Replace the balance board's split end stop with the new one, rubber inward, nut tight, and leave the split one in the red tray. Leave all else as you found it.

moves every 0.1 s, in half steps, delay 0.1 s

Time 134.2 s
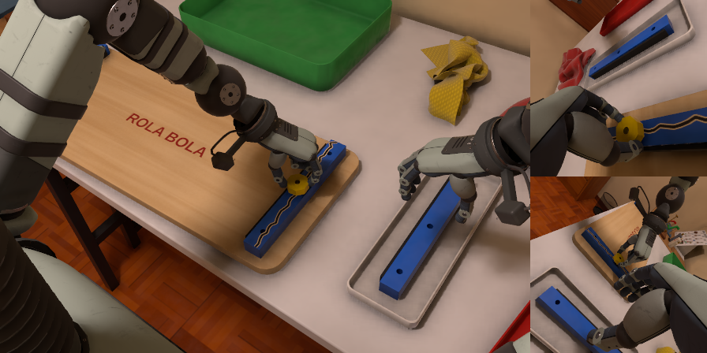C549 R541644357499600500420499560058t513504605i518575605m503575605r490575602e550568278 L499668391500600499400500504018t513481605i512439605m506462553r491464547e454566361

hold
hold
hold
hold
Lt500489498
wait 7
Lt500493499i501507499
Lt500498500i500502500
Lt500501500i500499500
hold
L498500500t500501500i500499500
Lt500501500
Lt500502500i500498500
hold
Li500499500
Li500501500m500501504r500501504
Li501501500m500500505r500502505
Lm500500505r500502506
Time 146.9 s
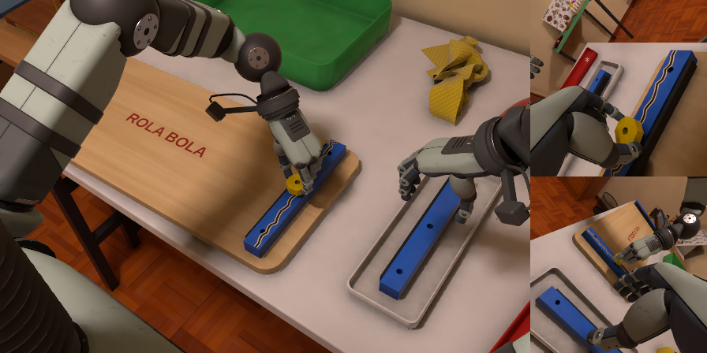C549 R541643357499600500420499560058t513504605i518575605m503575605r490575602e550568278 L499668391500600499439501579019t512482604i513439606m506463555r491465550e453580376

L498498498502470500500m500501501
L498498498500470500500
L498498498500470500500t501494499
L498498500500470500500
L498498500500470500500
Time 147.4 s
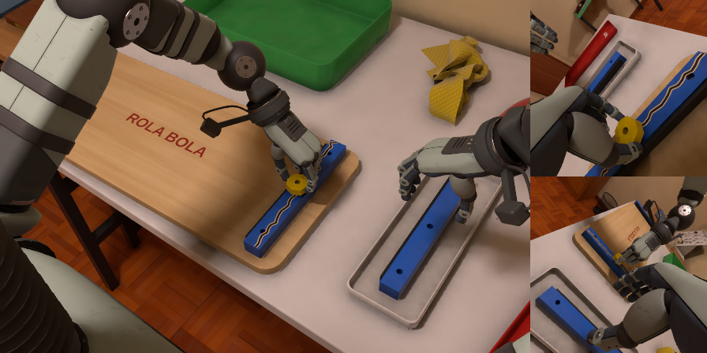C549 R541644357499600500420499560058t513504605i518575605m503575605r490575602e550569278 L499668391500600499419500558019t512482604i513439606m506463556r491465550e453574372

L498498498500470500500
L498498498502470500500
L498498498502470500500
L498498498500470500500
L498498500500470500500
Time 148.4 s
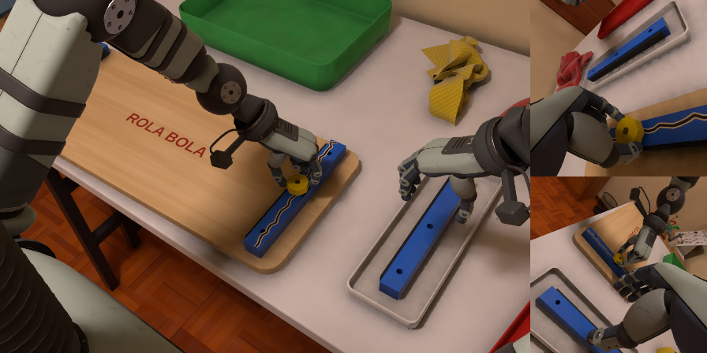C549 R541643357499600500420499560058t513504605i518575605m503575605r490575602e550569278 L499668391500600499400500506019t512482604i513439606m506463556r491465550e453566362

hold
Lt501496500i500504500
Lt500499500i500501500
Lt500501500i500499500
hold
Lt500501500i500499500
Lt500501500i500499500
Lt500503500i500497500
hold
Lm500500502r500500502
Lt501501500m500500504r500501504
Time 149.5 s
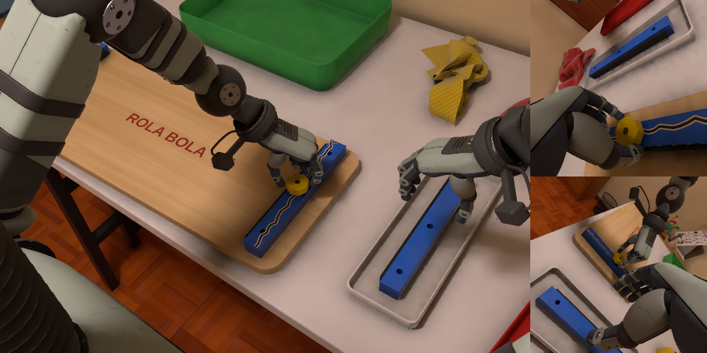C549 R541643357499600500420499560058t513504605i518575605m503575605r490575602e550569278 L499668391500600499400500504024t512486604i513435606m506464556r491465550e453565362

Lm500500505r500501504
Lr500500504
hold
Li500501500m500500501
hold
hold
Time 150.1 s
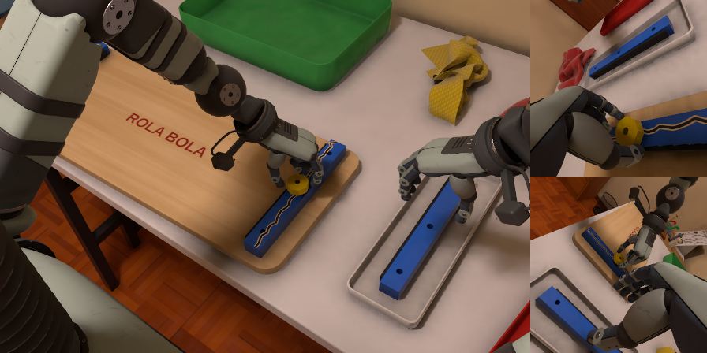C549 R541644357499600500420499560058t513504605i518575605m503575605r490575602e550569278 L499668391500600499400500504025t513487604i513435606m506464562r491466555e453565362

Lm500500501
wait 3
L498500500500510500500
L498500500500534500500
L498500500500552500500
L498500500500558498500
L500498500500560498500
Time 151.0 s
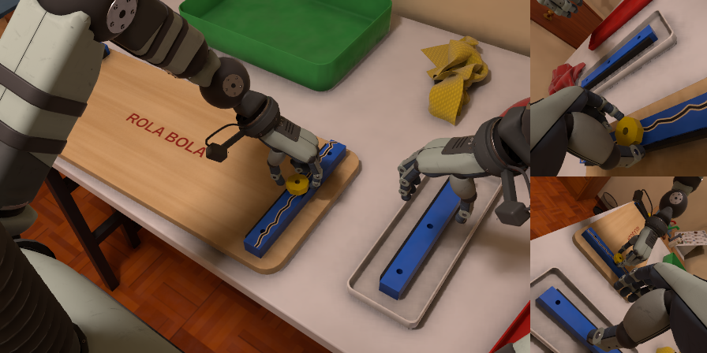C549 R541643357499600500420499560058t513504605i518575605m503575605r490575602e550569278 L499668391499600499403500526025t513487604i513435606m506464562r491466555e453568366

L500498498500560500500
L498500498500560500500
L498500498500556500500
L498498500500552500500
L498498498500550500500
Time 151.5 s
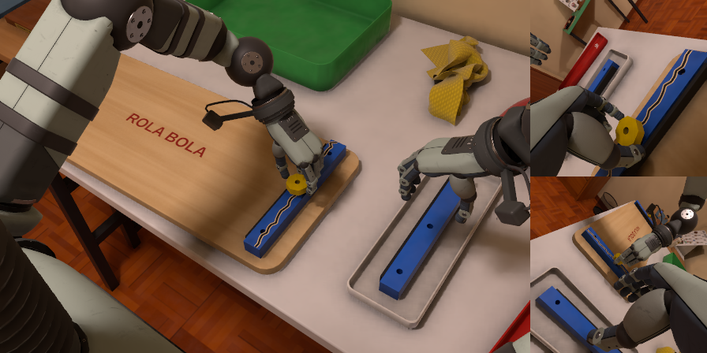C549 R541644357499600500420499561058t513504605i518575605m503575605r490575602e550568278 L499668391500600499433500574025t513487604i513435606m506464562r491466555e453578375

L498500498498532500500
L498500498500512500500
L498498498500502500500
hold
hold
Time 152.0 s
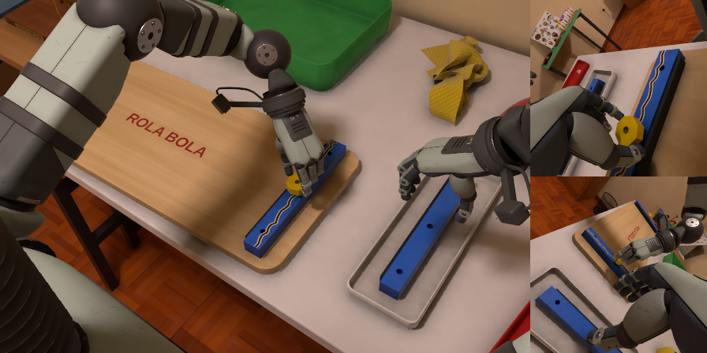C549 R541643357499600500420499560058t513504605i518575605m503575605r490575602e550568278 L499668391499600499454500589025t513487604i513435606m506464562r491466555e454583378

L498500498
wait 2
Lt500499500i500502499
Lt500495500i500506499
hold
Lt500495500i500504500
Lt500496500i500498500
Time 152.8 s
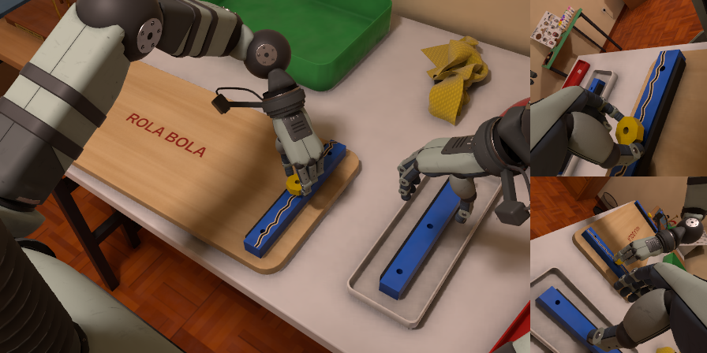C549 R541643357499600500420499560058t513504605i518575605m503575605r490575602e550568278 L499668391499600499453501588020t513483604i513439605m506464562r491466555e454583378

Lt500498500i500501500
Lt500494499i500506499m500500498r500500499
Lt501490498i501511498m500500497r500500498
Lt501490498i501511498
Lt501489498i502512498m500500497r500500498
Lm500500497r500500498
Lr500500498
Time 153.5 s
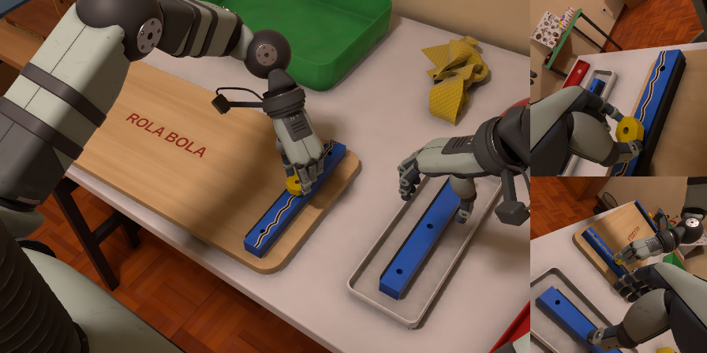C549 R541644357499600500420499560058t513504605i518575605m503575605r490575602e550568278 L499668391499600499453501588017t513481604i513440605m506464559r491466553e454583378

Lm500500497r500500498
hold
Lm500500497r500500498
hold
hold
Lm500499499r500499498
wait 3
Lm500499499r500499499
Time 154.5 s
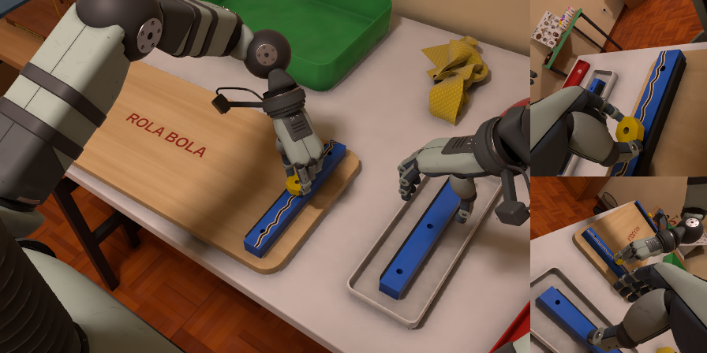C549 R541644357499600500420499560058t513504605i518575605m503575605r490575602e550568278 L499668391499600499453501588017t513481605i513440605m506462553r491464547e454583378

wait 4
L498498498500490500500
L498498498500468500500
L498498498500452500500
L498498498500446500500
L498500498502444500500
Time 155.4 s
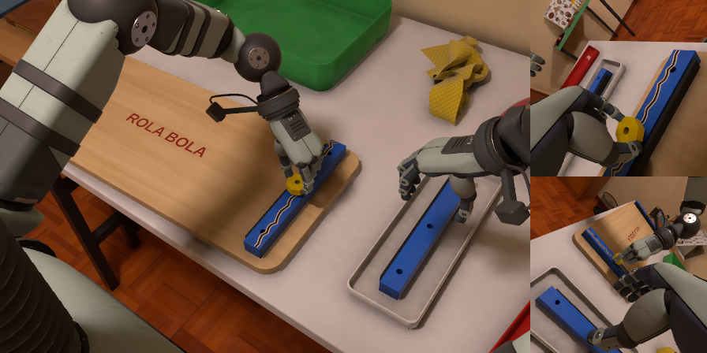C549 R541644357499600500420499560058t513504605i518575605m503575605r490575602e550568278 L499668391499600499436501577018t512481605i514440605m506462552r491464547e453579375

L498500498502442500500
L498498500500440500500
L498498500500440500500
L498498498500440500500
L498498498500444500500
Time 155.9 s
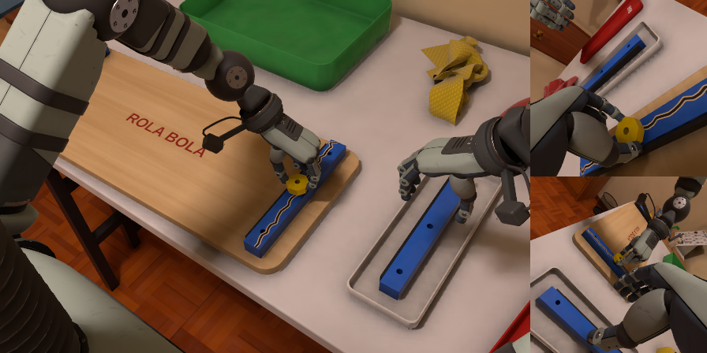C549 R541643357499600500420499560058t513504605i518575605m503575605r490575602e550569278 L499668391500600499405500530018t512481605i514441605m506462552r491464547e452569367

L498500498500466500500t503488497i500511497
hold
L498498500
hold
hold
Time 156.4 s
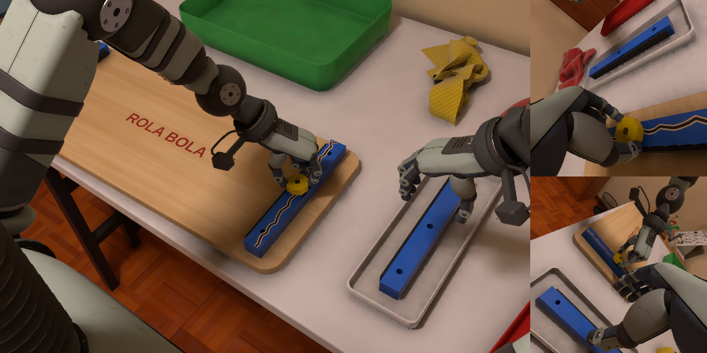C549 R541644357499600500420499560058t513504605i518575605m503575605r490575602e550569278 L499668391500600498400500504018t512481604i512440605m506462552r491464547e452565363

L498498498
hold
hold
L498496498
hold
L498498498
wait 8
Lt501489498
hold
hold
hold
hold
hold
hold
hold
Lt501493499i501507499
Lt500499500i500501500
Lt500501500i500499500
hold
Lt500501500i500499500
Lt500501500
Lt500504500i500496500
Li500497500
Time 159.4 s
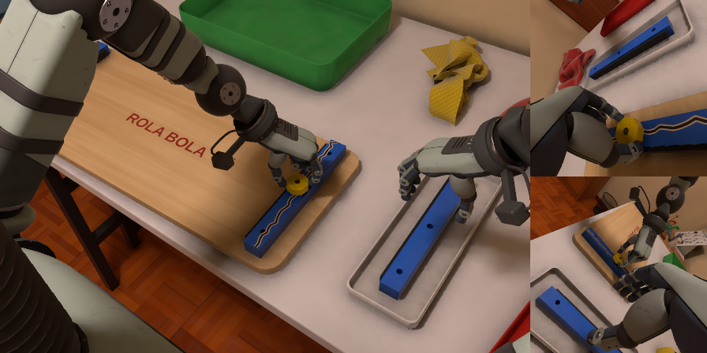C549 R541643357499600500420499560058t513504605i518575605m503575605r490575602e550569278 L499668391500600499400500504021t512484605i512438605m506462552r491464547e452565362

Lm500501502r500501502
Lm500501505r500501504
Lt501500500r500501504
Lm500500505r500501505
Lm500500505r500501504
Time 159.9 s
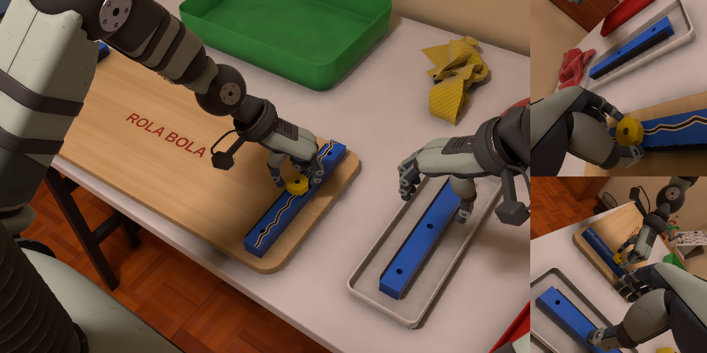C549 R541644357499600500420499560058t513504605i518575605m503575605r490575602e550569278 L499668391500600499400500504025t512487605i512435605m506463557r491465551e452565362

Lr500501504
Lm500501503
hold
hold
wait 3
L498500500500510500500
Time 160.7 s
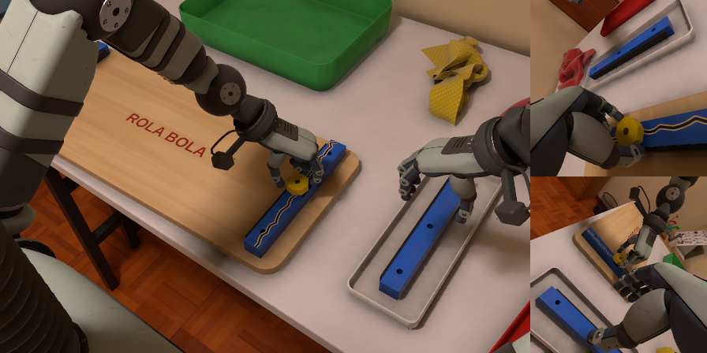C549 R541644357499600500420499560058t513504605i518575605m503575605r490575602e550569278 L499668391500600499400500504025t513487605i512435605m506464562r491466555e452565362

L498500500500534500500
L498500498500552500500
L498500500500560498500
L500498500500560498500
L500498500500560500500
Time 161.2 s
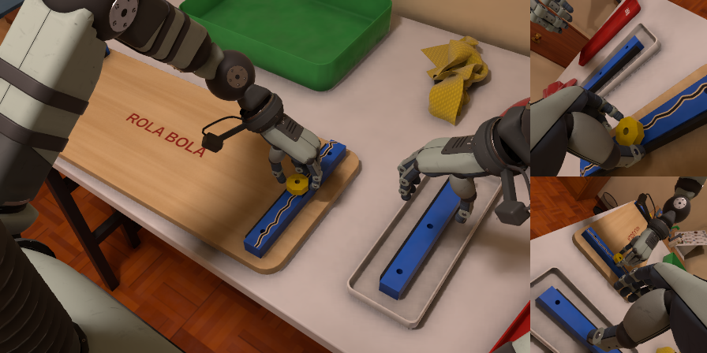C549 R541644357499600500420499560058t513504605i518575605m503575605r490575602e550569278 L499668391500600499410501543025t513487605i512435605m506464562r491466555e452570369

L498498498500560500500
L498500498500556500500
L498500496498552500500
L498498498498550500500
L498498500500532500500
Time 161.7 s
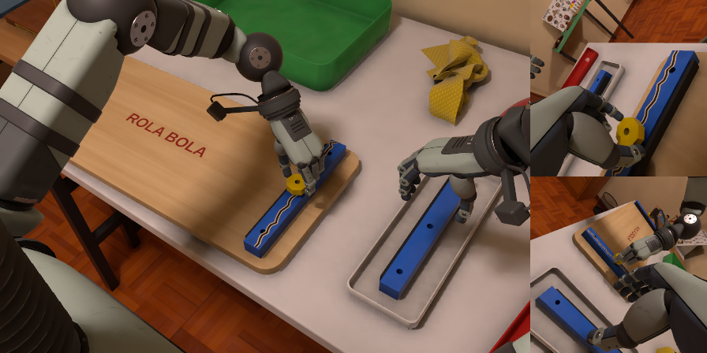C549 R541644357499600500420499561058t513504605i518575605m503575605r490575602e550568278 L499668391499600498445501584025t513487605i512435605m506464562r491466555e453580377

L498500498
hold
L498500498500500500500
L498498498
hold
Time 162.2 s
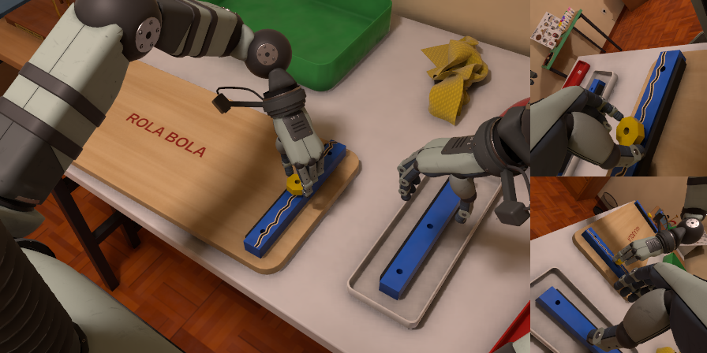C549 R541643357500600500420499560058t513504605i518575605m503575605r490575602e550568278 L499668391499600499454501589025t513487605i512435605m506464562r491466555e453583379

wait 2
Lt500497500i501503500
L498500498t500495500i501505500
Lt500495500
Lt500495500i500505500
Lt500499500i500502500
Lt500494499i500506499m500500499r500500499
Lt500490498i501510498m500500497r500500497
Lt501488497i502511497
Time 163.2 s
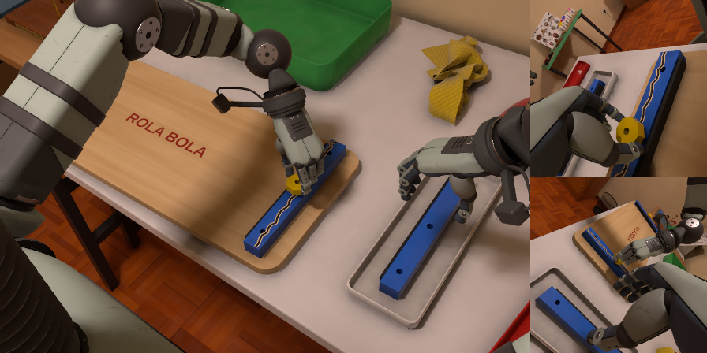C549 R541643357499600500420499560058t513504605i518575605m503575605r490575602e550568278 L499668391499600499454501589019t513483605i513440605m506464562r491466555e453583378

Lt501487497i502512497m500500497
Lm500500497r500500498
Lr500500498
Lm500500497r500500498
hold
Lm500500497r500499498
hold
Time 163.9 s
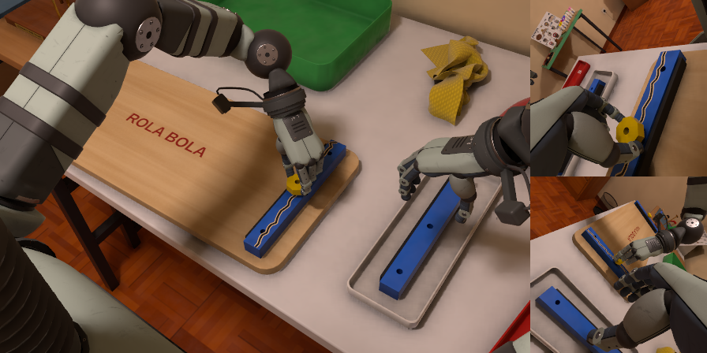C549 R541644357499600500420499560058t513504605i518575605m503575605r490575602e550568278 L499668391499600498454501589018t513482604i513440605m506464555r491466550e453583378

hold
Lm500499499r500499498
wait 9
L498498498500490500500
L498498498500468500500
L498498498500452500500
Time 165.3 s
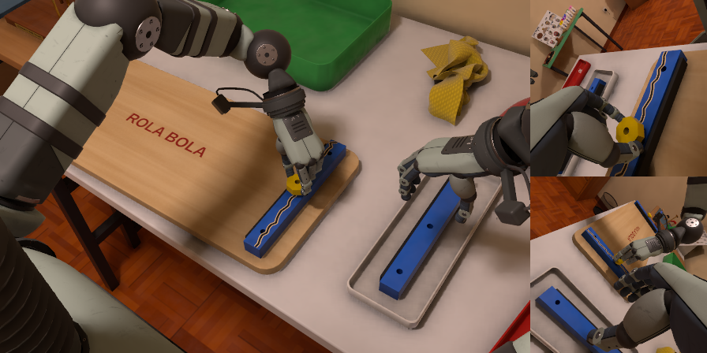C549 R541644357499600500420499560058t513504605i518575605m503575605r490575602e550568278 L499668391499600498451501587018t513482604i513440605m506463553r491464547e453583378

L498498498502448500500
L498498498502444500500
L498498498500440500500
L498498498500440500500
L498498498500440500500
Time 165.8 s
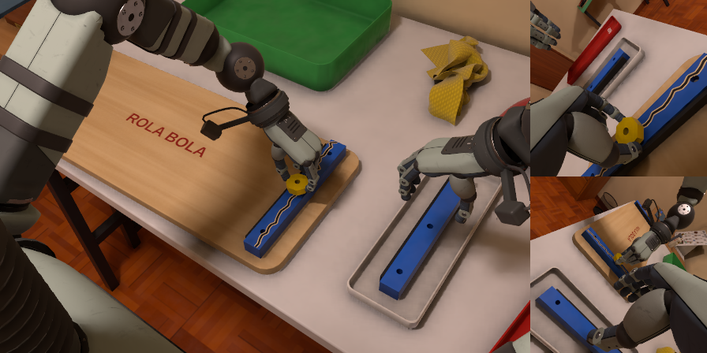C549 R541643357499600500420499560058t513504605i518575605m503575605r490575602e550568278 L499668391500600498414500552018t511482604i513441605m506463553r491464547e452572371

L498498498500440500500
L498498498500444500500t504488498r500499499
L498498498500466500500
hold
hold
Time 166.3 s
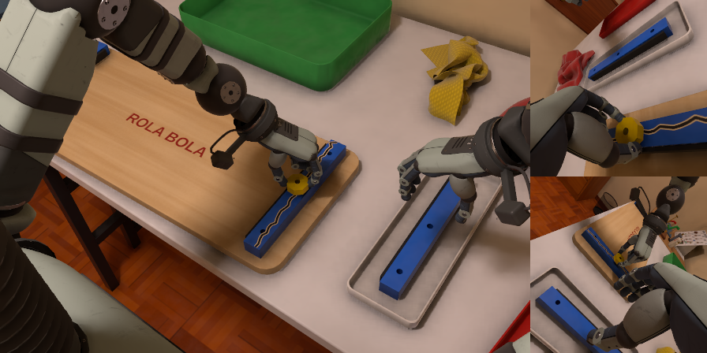C549 R541643357499600500420499560058t513504605i518575605m503575605r490575602e550569278 L499668391500600498400500504018t511482604i513441605m506463553r491464547e452565363

L498498500500500500500
hold
L498498498
L498496498
hold
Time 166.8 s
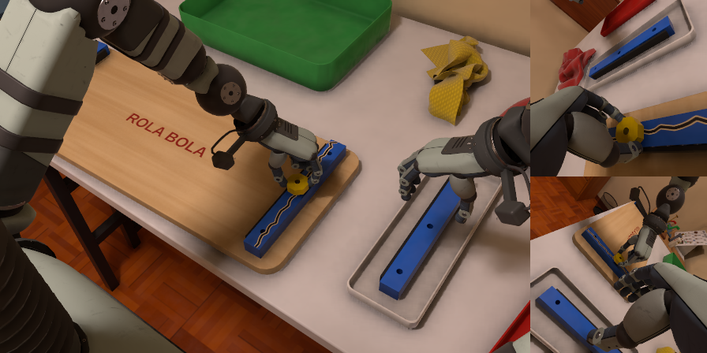C549 R541644357499600500420499560058t513504605i518575605m503575605r490575602e550568278 L499668391500600498400500504018t512482604i513441605m506463553r491463546e452565363

L498496498
L498498498t504488498i500511498
hold
hold
hold
hold
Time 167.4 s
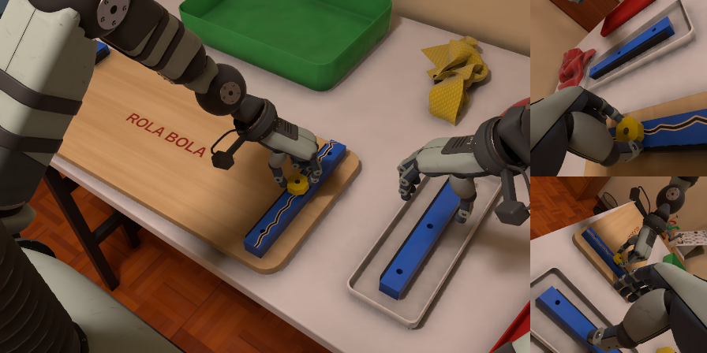C549 R541643357499600500420499560058t513504605i518575605m503575605r490575602e550568278 L499668391500600498400500504018t513482605i512440605m506463553r491463546e452565363

hold
hold
hold
hold
Lt500488497i502512497
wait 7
Lt500494499i501506499
Lt500499500i500501500
Lt500501500i500499500
hold
Lt500501500i500499500
Lt500501500i500499500
Lt500504500i500496500
hold
Lt500502500m500501503r500501502
Lm500500505r500501504
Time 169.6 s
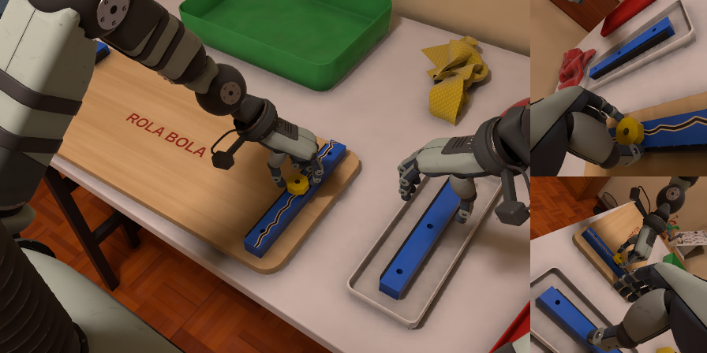C549 R541643357499600500420499560058t513504605i518575605m503575605r490575602e550569278 L499668391500600498400500504025t513486605i512436605m506463553r491463546e452565363

Li501500500m500501506r500501504
Lm500500505r500501505
Lm499500504r500501504
Lr500501504
Lm500500502r500501503
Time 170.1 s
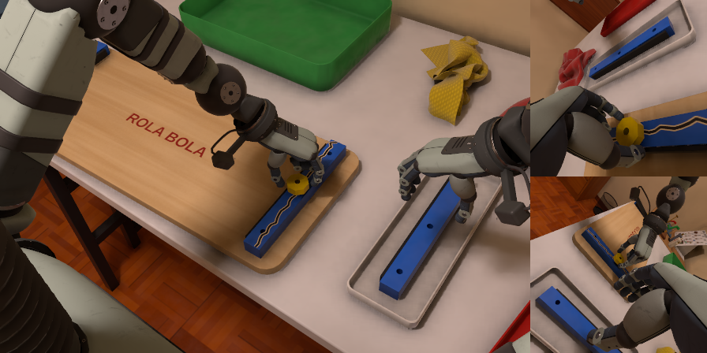C549 R541644357499600500420499560058t513504605i518575605m503575605r490575602e550569278 L499668391500600498400500504025t513487605i513435605m506464560r491465552e452565363

hold
hold
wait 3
L498500498500514500500
L498500498500538500500
L498500500500554500500
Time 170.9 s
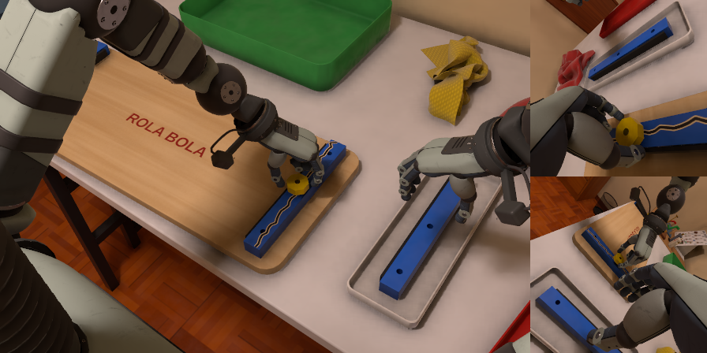C549 R541643357499600500420499560058t513504605i518575605m503575605r490575602e550569278 L499668391500600498400500508025t513487605i513435605m506464562r491466555e452566364

L498500502500560500500
L498498500500562498500
L498498498500560498500
L498498498500558500500
L498500498500556500500
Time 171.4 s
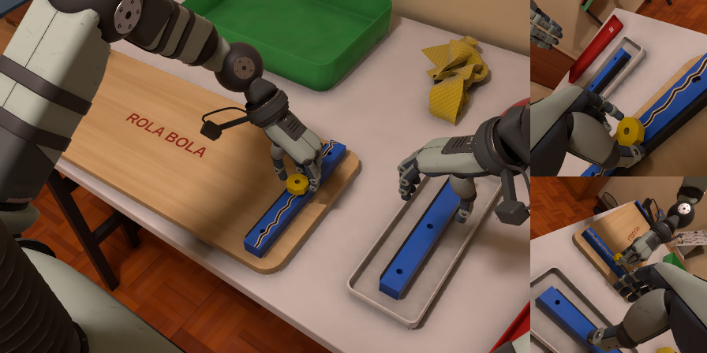C549 R541644357499600500420499560058t513504605i518575605m503575605r490575602e550568278 L499668391500600498420501560025t513487605i513435605m506464562r491466555e451574373

L498500498500554500500
L498500498500546500500
L498500498500526500500
L498498498
hold
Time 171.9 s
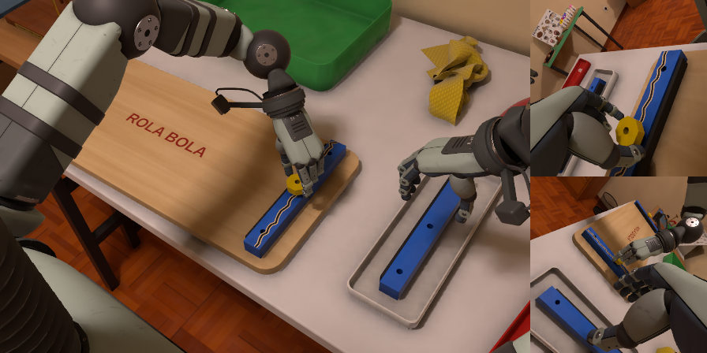C549 R541644358499600500420499560058t513504605i518575605m503575605r490575602e550568278 L499668391499600499453501588025t513487605i513435605m506464562r491466555e453583378

L498498498500500500500
L500500498
hold
hold
Lt500499500
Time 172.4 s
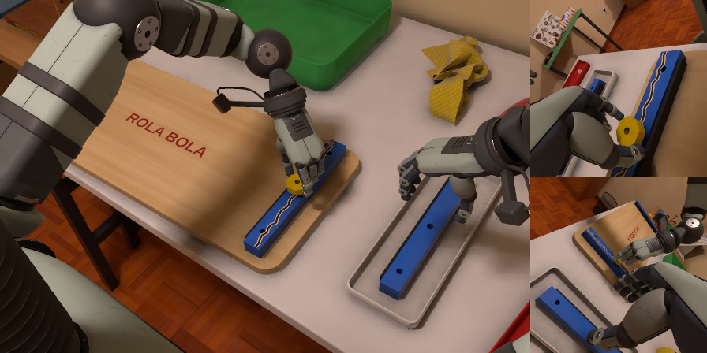C549 R541644357499600500420499560058t513504605i518575605m503575605r490575602e550568278 L499668391499600499453501588025t513487605i513435605m506464562r491466555e453583378

Lt500496500i500504500
Lt500495500i500505500
Lt500495500i500505500
Lt500500499i500505500
Lt500497499i500503499
Lt501492499i501507499m500500499r500500499
Lt501488498i501511497m500500497r500500497
Lt501488498
Lt501488498i501512498m500500497
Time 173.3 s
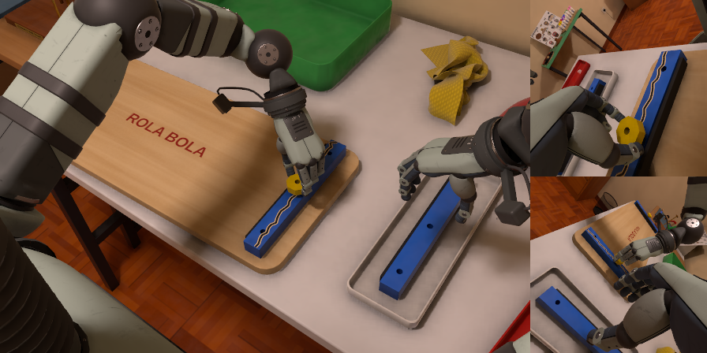C549 R541644357499600500420499560058t513504605i518575605m503575605r490575602e550568278 L499668391499600499453501588019t512483604i513439605m506464561r491466554e453583378

Li501511498m500500497r500500498
Lr500500498
Lm500500497r500500498
hold
Lm500500497r500499498
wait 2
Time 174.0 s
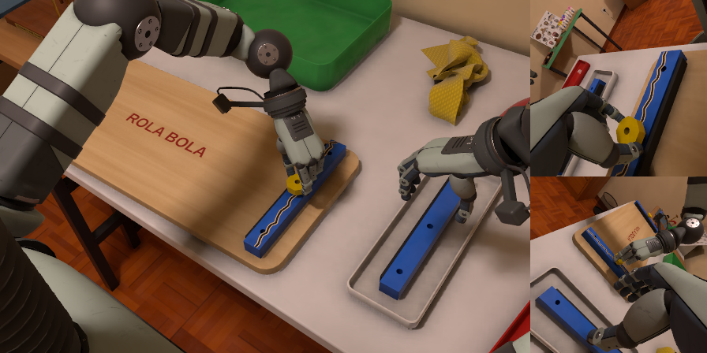C549 R541643357499600500420499560058t513504605i518575605m503575605r490575602e550568278 L499668391499600499453501588019t512483604i513440605m506463555r491466550e453583378

Lm500499499r500499498
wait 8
L498498498500496500500
L498498498500476500500
L498498498500454500500
L496498498500446500500
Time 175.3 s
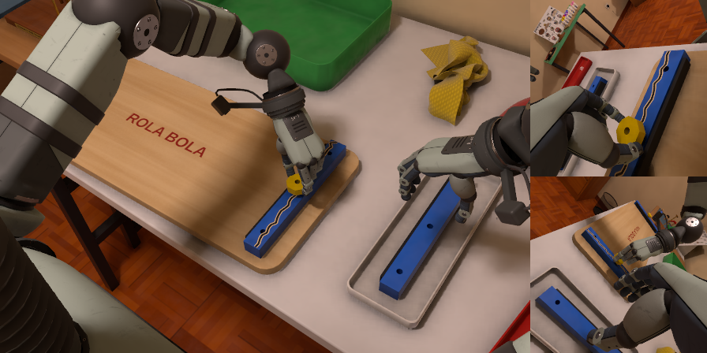C549 R541644358499600500420499560058t513504605i518575605m503575605r490575602e550568278 L499668391499600498446501584019t512483604i513440605m506463553r491464547e453581378

L496498498500444500500
L498498498500442500500
L498498498500440500500
L498498498500440500500
L498498498500440500500
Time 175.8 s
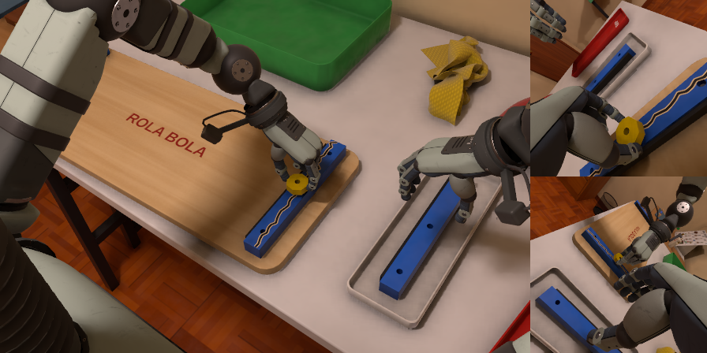C549 R541644357499600500420499560058t513504605i518575605m503575605r490575602e550568278 L499668391500600498410501544019t511483604i512440605m506463553r491464547e451571371

L498498498500440500500
L498498498500458500500
hold
hold
L498498500500500500500
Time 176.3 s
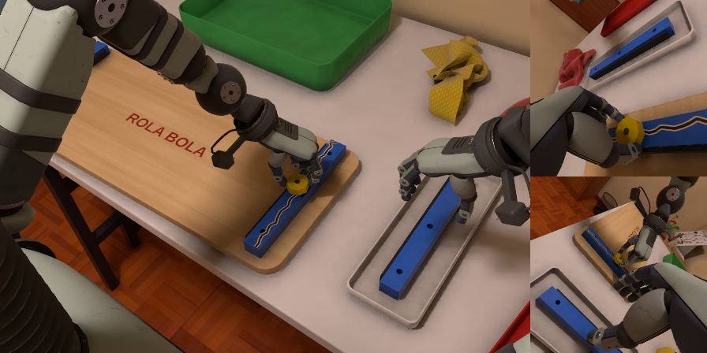C549 R541643357499600500420499560058t513504605i518575605m503575605r490575602e550568278 L499668391500600498400501504019t511483604i512440605m506463553r491464547e451565364

hold
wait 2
L498496498t503488498m500500499r500499499
hold
L498496498
L498498498
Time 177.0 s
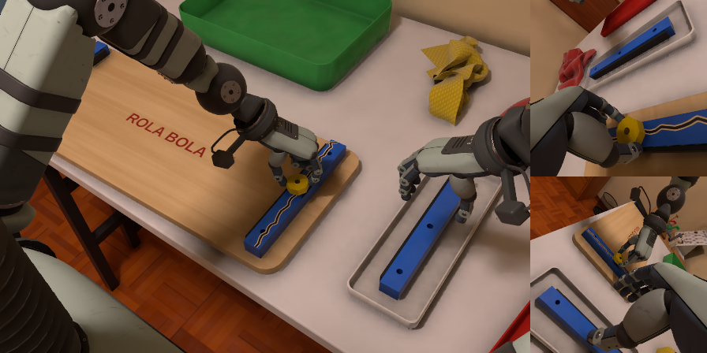C549 R541644357499600500420499560058t513504605i518575605m503575605r490575602e550569278 L499668391500600498400500504019t512483604i512440605m506463552r491464547e451565364

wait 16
Lt501494499i501506499
Lt500499500i500501500
Lt500501500i500499500
hold
Lt500501500i500499500
Li500499500
Lt500504500i500496500
Li500497500
Lt501502500m500500502r500501501
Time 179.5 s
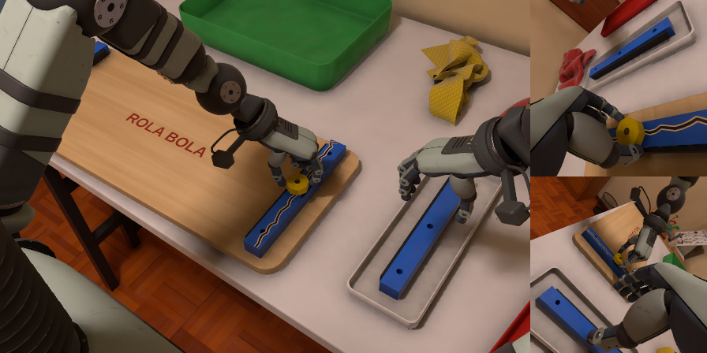C549 R541643357499600500420499560058t513504605i518575605m503575605r490575602e550569278 L499668391500600498400500504023t511485605i512437606m506463552r491463546e451565364

Lm500501505r500502505
L498500500t501499500m500501507r500502505
Lm500501506r500502506
Lm500500505r500501505
hold
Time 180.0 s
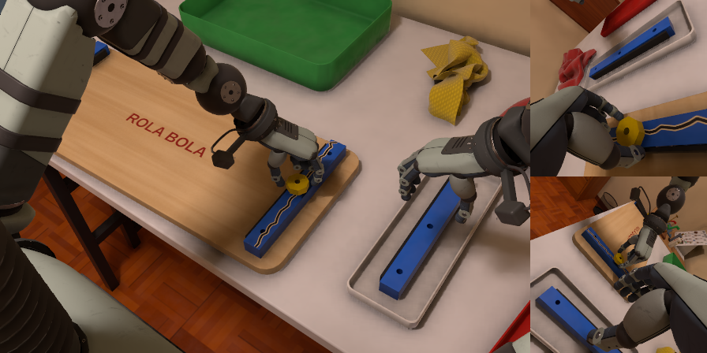C549 R541644357499600500420499560058t513504605i518575605m503575605r490575602e550569278 L499668391500600498400500504025t512487605i512435606m506464559r491466552e451565364

hold
Lm500500501
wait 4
L498498498500514500500
L498498498500538500500
L500500500500556500500
